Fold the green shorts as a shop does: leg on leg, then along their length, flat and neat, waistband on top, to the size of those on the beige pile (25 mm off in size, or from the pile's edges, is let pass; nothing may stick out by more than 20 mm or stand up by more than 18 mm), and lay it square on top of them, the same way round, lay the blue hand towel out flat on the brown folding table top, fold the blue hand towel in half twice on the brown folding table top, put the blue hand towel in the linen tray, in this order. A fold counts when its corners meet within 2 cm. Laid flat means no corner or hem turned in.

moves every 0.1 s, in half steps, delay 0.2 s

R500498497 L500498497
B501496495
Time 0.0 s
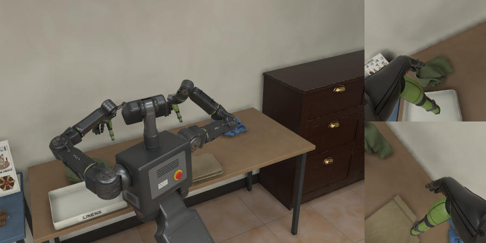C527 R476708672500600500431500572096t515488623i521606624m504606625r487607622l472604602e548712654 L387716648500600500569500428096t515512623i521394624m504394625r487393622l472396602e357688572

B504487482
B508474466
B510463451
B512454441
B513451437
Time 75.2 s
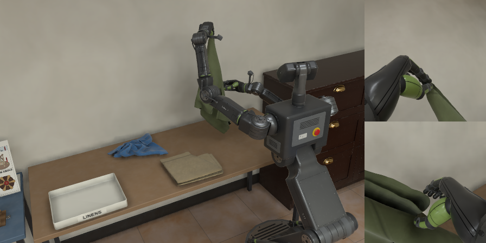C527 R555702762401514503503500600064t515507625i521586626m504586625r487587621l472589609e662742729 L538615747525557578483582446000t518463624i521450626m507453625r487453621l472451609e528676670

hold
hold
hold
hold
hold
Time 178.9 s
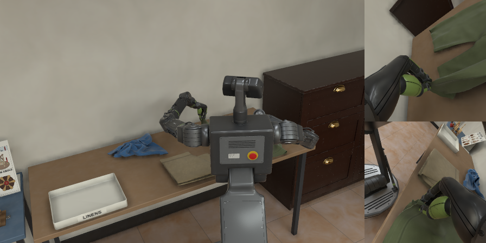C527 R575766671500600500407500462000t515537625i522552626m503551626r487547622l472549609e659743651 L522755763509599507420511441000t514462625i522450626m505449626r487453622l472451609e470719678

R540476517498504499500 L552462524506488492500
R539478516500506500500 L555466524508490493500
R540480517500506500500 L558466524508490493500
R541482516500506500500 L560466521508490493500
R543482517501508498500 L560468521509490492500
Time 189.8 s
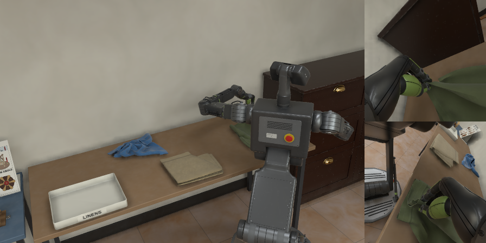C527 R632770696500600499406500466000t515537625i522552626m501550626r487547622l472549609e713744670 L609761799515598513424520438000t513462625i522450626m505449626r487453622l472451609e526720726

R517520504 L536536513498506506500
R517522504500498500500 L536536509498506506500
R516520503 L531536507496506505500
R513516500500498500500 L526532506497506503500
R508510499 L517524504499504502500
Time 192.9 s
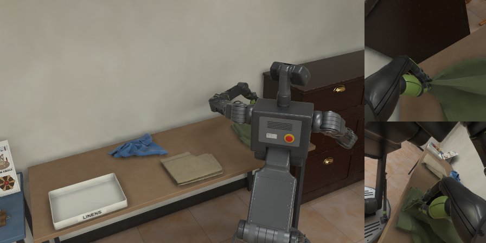C527 R631771694469594487413466464000t515538625i522553627m501551626r487547622l472549609e715752661 L613765801497600499415497447000t514462625i522450626m505449626r487453622l472451609e542720735

R477478487487500528500 L467458484492504509500
R474478487489500530500 L469460485493504512500e493470502
R479480488490500528500 L473464489494502511500
R485482490491500524500 L476468491495502509500
R489486491492500519500 L482474490495502506500
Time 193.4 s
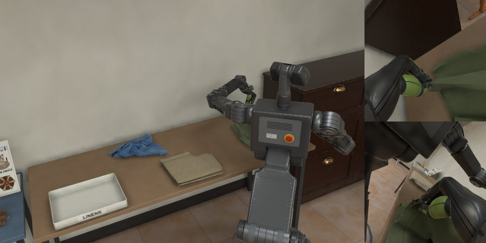C527 R623765691445580477426440469000t515539625i522554627m501551627r487547622l472549609e711759656 L604755797487599493414485450000t514462625i522450626m505449626r487453622l472451609e539713735

R491490492493500515500 L488478490495502506500
R495492496
L500494497
hold
hold
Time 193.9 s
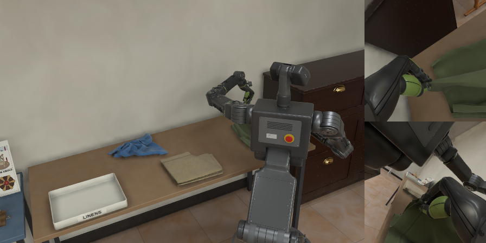C527 R620762690435571473434429473000t515539625i522554627m501551627r487547622l472549609e708763654 L600750796482598490415480452000t514462625i522450626m505449626r487453622l472451609e539710735

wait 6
R497492495 L492488494501500498500
R492486491 L483476489
R486476489501500498500 L474464487503500497500
R483472489 L469458485504500495500
R479470488501500498500 L461454481504500495500
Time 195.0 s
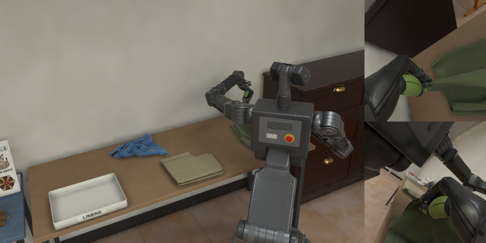C527 R619761689435571473434430473000t515539625i522554627m501551627r487547622l472549609e708762654 L598748795483598490415480452000t514462625i522450626m505449626r487453622l472451609e536709734

R474472487501500498500 L456456477502500494500
R473474483501500496500 L455458479502500494500
R473478483e486498511 L456462477502500494500
R473480483501500498500 L455466476504500495500
R473482483501500498500 L454472478504500495500
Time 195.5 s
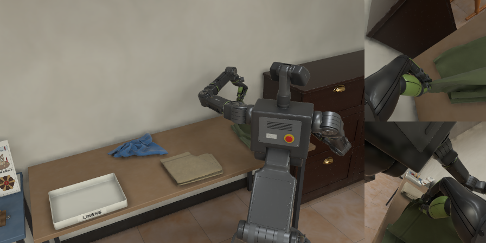C527 R613754686437573474432432473000t515539625i522554627m501551627r487547622l472549609e706761658 L587738791488599493414486451000t514462625i522450626m505449626r487453622l472451609e525706729

R471486484503500497500 L452478479502500494500
R470490486504500495500 L452480479502500494500
R469490485502500494500 L449482477503500493500
R468490482501500496500 L448482476503500493500
R468492482503500497500 L448486476502500494500
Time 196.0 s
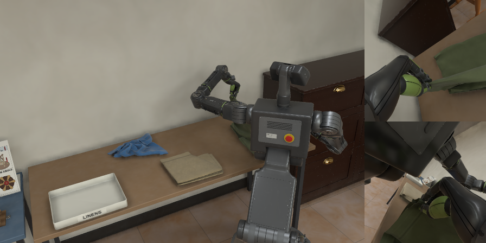C527 R605750683439576475430435471000t515539625i522554627m501551627r487547622l472549609e702760662 L574731785493600497413492451000t514462625i522450626m505449626r487453622l472451609e514705720

R470496486503500497500 L454488481502500494500
R475498490503500497500 L463490485504500495500
R482498490 L473494489503500497500
R492498494 L486496491
L495496496
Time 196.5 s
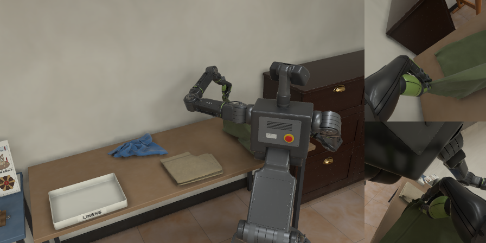C527 R596749680443578476428438470000t515539625i522554627m501551627r487547622l472549609e697759667 L561728781499600500413500451000t514462625i522450626m505449626r487453622l472451609e504704710

hold
hold
hold
hold
hold
